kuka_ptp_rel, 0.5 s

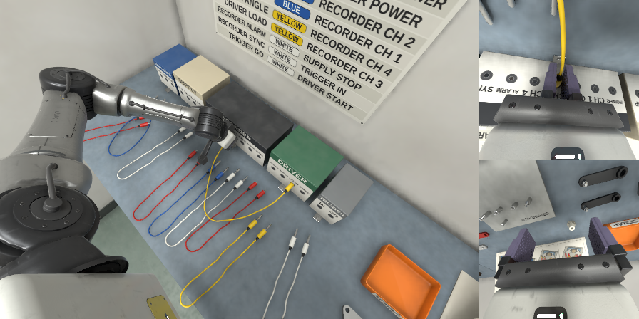R joints 8 83 -23 122 76 -81 35, 352 -445 956, 0 0 -100, 0 100 0, 94. L joints 41 73 -70 117 46 -59 58, 434 395 871, 37 3 -93, -9 100 0, 12. Torso joints 382. Base. Head 50 62. Camera 199 50 1512, 30 36 -88, 77 -64 0

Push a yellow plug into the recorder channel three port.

R: PTP_REL {A1 -0.52, A2 0.58, A3 -0.10, A4 0.33, A5 0.15, A6 0.67, A7 0.22}
L: PTP_REL {A1 -0.97, A2 1.10, A3 -0.19, A4 1.73, A5 -0.97, A6 0.26, A7 1.29}
L: GRIP(0.3)
